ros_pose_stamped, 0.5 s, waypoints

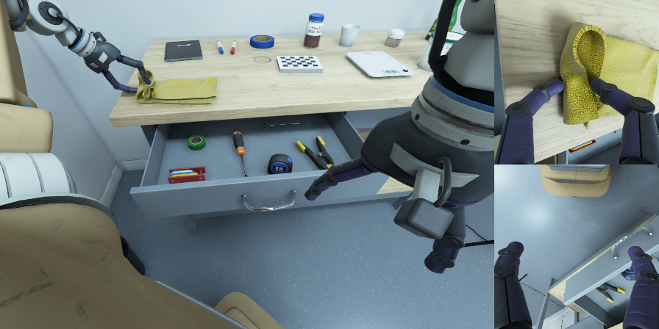R 284 12 258, 0 0 -100, 0 100 0, 126, tips 0 -74 146, 0 74 147. L 379 695 187, 55 -10 -83, 65 -57 50, 32, tips 0 25 146, 0 -24 147. Camera 97 53 496, 53 42 -74, 62 -79 0
right_pose: {position: {x: 0.2837, y: 0.0117, z: 0.2577}, orientation: {x: 0.000, y: -1.000, z: 0.001, w: 0.001}}
right_gripper: {position: 0.1261}
right_thumb: {thumb_x: 0.0000, thumb_y: -0.0744, thumb_z: 0.1461}
right_index: {index_x: 0.0000, index_y: 0.0736, index_z: 0.1467}
left_pose: {position: {x: 0.3786, y: 0.6950, z: 0.1873}, orientation: {x: 0.856, y: 0.427, z: 0.233, w: 0.176}}
left_gripper: {position: 0.0324}
left_thumb: {thumb_x: 0.0000, thumb_y: 0.0253, thumb_z: 0.1460}
left_index: {index_x: 0.0000, index_y: -0.0237, index_z: 0.1470}

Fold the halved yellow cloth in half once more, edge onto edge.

right_pose: {position: {x: 0.2834, y: 0.0121, z: 0.2579}, orientation: {x: 0.000, y: -1.000, z: 0.001, w: 0.001}}
left_pose: {position: {x: 0.3708, y: 0.6930, z: 0.2222}, orientation: {x: 0.863, y: 0.420, z: 0.234, w: 0.157}}
left_gripper: {position: 0.0296}
left_thumb: {thumb_x: 0.0000, thumb_y: 0.0235, thumb_z: 0.1461}
left_index: {index_x: 0.0000, index_y: -0.0234, index_z: 0.1467}
